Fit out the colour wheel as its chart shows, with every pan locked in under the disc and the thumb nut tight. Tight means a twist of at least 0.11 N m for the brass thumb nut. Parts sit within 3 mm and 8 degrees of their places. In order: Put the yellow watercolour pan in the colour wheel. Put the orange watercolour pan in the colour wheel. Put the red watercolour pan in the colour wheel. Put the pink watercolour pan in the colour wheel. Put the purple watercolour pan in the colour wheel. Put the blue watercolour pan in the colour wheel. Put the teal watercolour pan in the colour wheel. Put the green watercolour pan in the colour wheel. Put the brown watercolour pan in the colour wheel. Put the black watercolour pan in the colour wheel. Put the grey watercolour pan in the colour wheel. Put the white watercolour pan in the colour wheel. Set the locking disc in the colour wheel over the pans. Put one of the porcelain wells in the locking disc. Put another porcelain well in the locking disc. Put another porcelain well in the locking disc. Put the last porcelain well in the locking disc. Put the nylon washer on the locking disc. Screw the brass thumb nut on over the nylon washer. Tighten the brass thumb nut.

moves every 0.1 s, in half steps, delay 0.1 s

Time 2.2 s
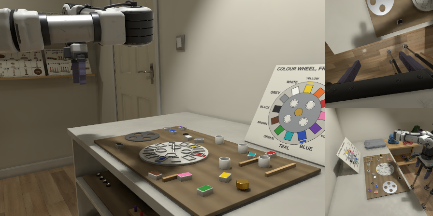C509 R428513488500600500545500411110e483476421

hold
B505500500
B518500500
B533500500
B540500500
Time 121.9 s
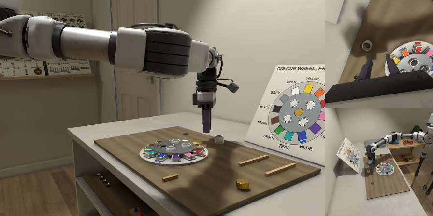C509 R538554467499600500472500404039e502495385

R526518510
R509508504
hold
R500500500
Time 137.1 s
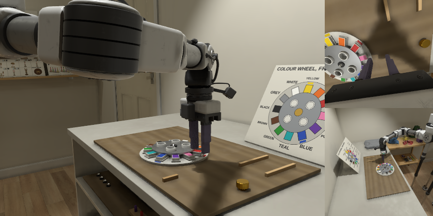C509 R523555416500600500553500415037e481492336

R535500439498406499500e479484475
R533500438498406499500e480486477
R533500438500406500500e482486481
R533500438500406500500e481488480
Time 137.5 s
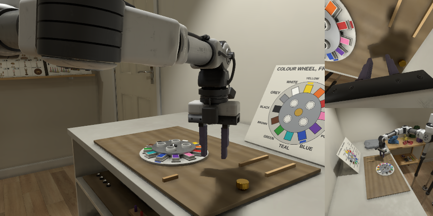C509 R530555404500600500593500464037e476489331

R533500438500408500500e483490483
R532504440498408499500e486492487
R531508444498412499500e486494487
R524516458500432500500e491498491
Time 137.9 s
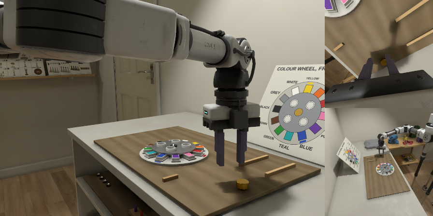C509 R536555391500600500596500527037e473487328

R514522474500458500500
R508518488500480500500
hold
hold
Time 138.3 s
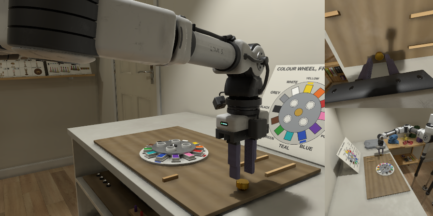C509 R540558385500600500582500558037e472488327

R500500500
hold
R500502500500488500500
R502506501500464500500
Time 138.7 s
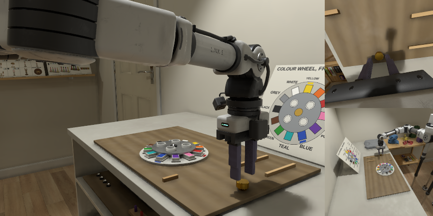C509 R540559385500600500581500559037e472488327

R501512503500454500500
R501518503500466500500
R499520502500484500500
R500520500
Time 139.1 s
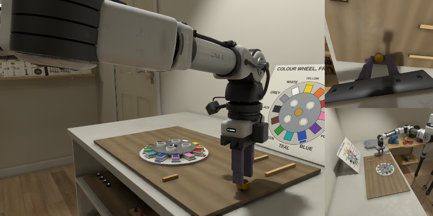C509 R540561385500600500564500577037e472489327

R500514500500500500463
hold
R500502500
hold
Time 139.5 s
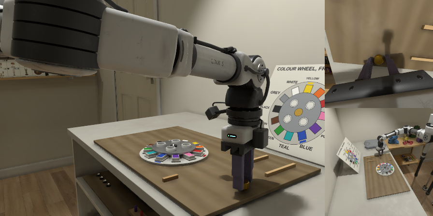C509 R540564385500600500564500577036e472491328

hold
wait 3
R499476502500498500500e499482497
R497454507500494500500e503468499
R485436528500472500500
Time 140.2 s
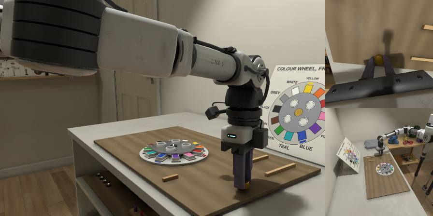C509 R540563385500600500563500577025e472490327

R468440556500448500500
R456458581500426500500
R449482595500414500500e528490526
R447498601500410500500e532492530
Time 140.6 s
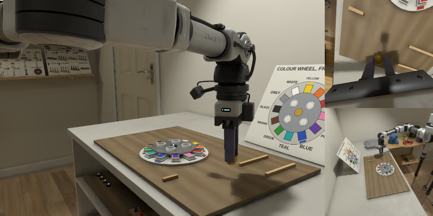C509 R535551395500600500537500593025e474484329

R444500602500408500500e536494537
R443502599500408500500e538502542
R445498600500408500500e544498553
R445502600499408502500e545500556
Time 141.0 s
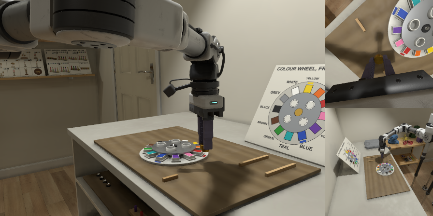C509 R524551415501600500474501597025e481483336

R447500601501408503500e546496563
R447500599502410501500
R448504593500414500500
R459510574500434500500
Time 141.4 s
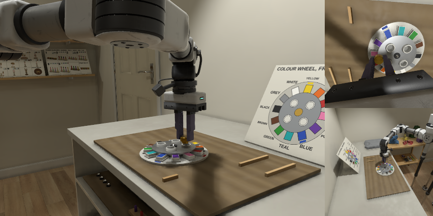C509 R513551435500600500422500562025e490482349

R474516547500456500500
R487512523502478501500
hold
hold
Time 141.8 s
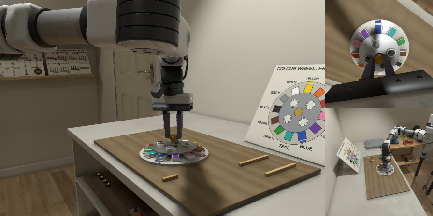C509 R507554446500600500405500531025e495484358

hold
R502502501
R502506501
R500508500
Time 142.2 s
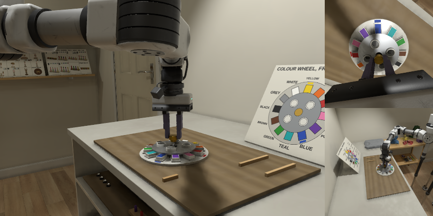C509 R507554446500600500405500531025e495484357

R500510500
R500508500
R500508500
R500500500
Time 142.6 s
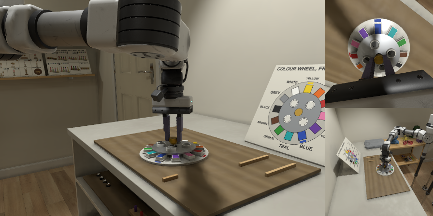C509 R507556446500600500405500531025e495485358

hold
hold
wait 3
R500500500500526500500
R500500500500556500500
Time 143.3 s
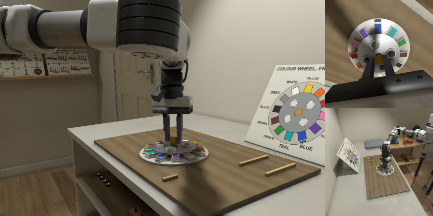C509 R507556446500600500405500531025e495485358

R500500500500590500500
R500500500500610500500e499508497
R500500500500624500500
R500500500500626500500
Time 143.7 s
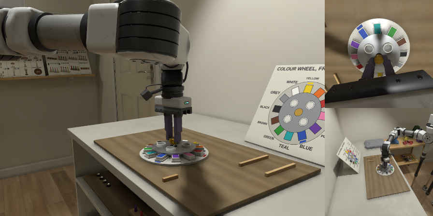C509 R507556446500600500443500582025e495488357

R500500500500626500500e497518497
R500500500500626500500
R499500502500626500500e498514499
R499500502500626500500
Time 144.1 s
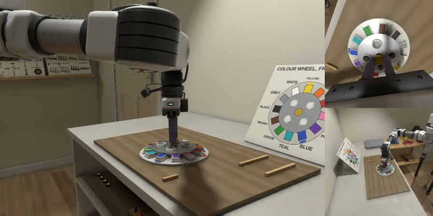C509 R507556446500600500526500597025e494491357

R499500502500626500500
R501500503500628500500e497520501
R501500503500628500500
R501500503501626498500
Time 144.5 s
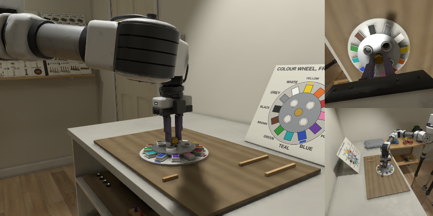C509 R507556446500600500591500542025e494495357

R501500503501626498500e496524500
R501500503501626498500
R501500503503628499500e495524502
R501500503503628499500
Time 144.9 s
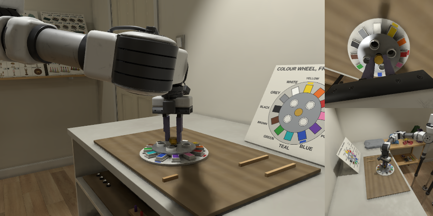C509 R507556446500600499591500457025e493499357

R501500503501626498500e495526502
R501500503500626500500
R502500501502626501500e492530503
R502500501501628498500
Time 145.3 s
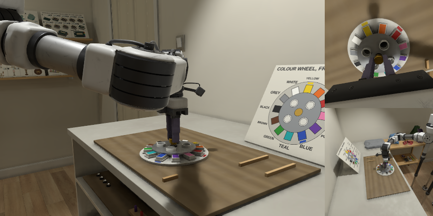C509 R507556446500600499525499403025e492505358

R502500501501628498500e497508501
R502500501501626498500e501496498
R502500501502626501500e498504499
R502500501500624500500
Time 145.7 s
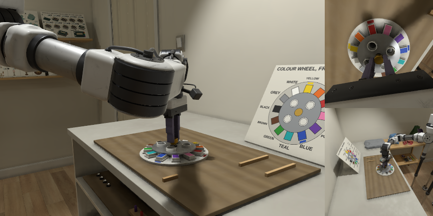C509 R507556446500600499442500418025e491508358

R502500501501606498500
R502500501501580498500e494520504
R502500501501546498500
hold
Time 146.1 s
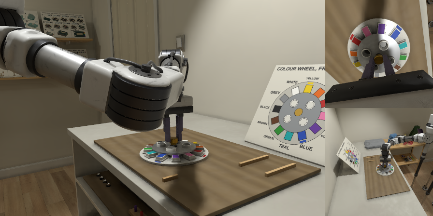C509 R507556446500600500404500472025e490513359

hold
hold
R502500501500500500514
R502500501500500500509
hold
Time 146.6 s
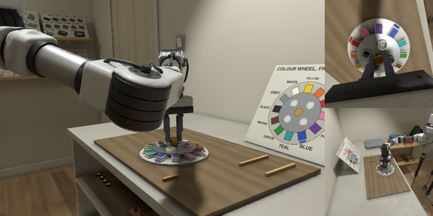C509 R507556446499600500403499476025e490513359

R502500501501498498500
hold
hold
R498500499500486500500
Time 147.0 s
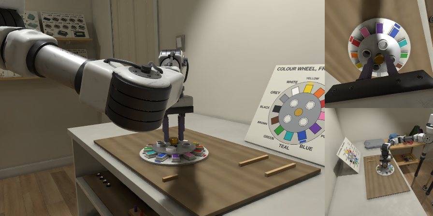C509 R507556446500600500403500475034e490513359

R500500500500460500500
R500500500500428500500
R500500500500400500500e509468495
R500500500500382500500
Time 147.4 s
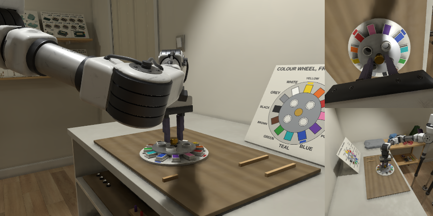C509 R507556446500600500417500444034e490512359

R500500500500376500500e510462493
R500500500500376500500
R500500500500376500500
R500500500500376500500e506470496
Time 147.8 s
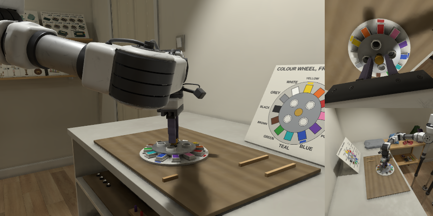C509 R507556446500600500487500401034e492505358

R500500500500374500500
R500500500500374500500
R500500500500374500500e505476503
R500498500498376499500
